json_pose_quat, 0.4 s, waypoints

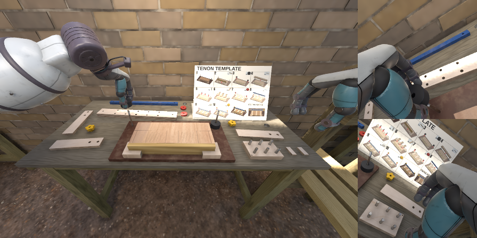R 612 -331 214, 0 0 -100, 99 14 0, 59, tips 22 18 153, 30 97 154, 5 98 154. L 703 319 166, 0 1 -100, -97 -24 -1, 40, tips 21 -26 153, 30 -86 155, 6 -88 154. Camera 264 13 424, 79 12 -60, 15 -99 0
{"right": {"position": [0.612, -0.331, 0.214], "rotation": [0.000, 0.656, 0.755, 0.000], "gripper": 0.059, "thumb": [0.022, 0.018, 0.153], "index": [0.030, 0.097, 0.154], "middle": [0.005, 0.098, 0.154]}, "left": {"position": [0.703, 0.319, 0.166], "rotation": [0.004, -0.788, 0.616, 0.001], "gripper": 0.040, "thumb": [0.021, -0.026, 0.153], "index": [0.030, -0.086, 0.155], "middle": [0.006, -0.088, 0.154]}}

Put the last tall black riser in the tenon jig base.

{"left": {"position": [0.703, 0.319, 0.154], "gripper": 0.026, "thumb": [0.024, -0.054, 0.146], "index": [0.029, -0.069, 0.150], "middle": [0.006, -0.078, 0.152]}}
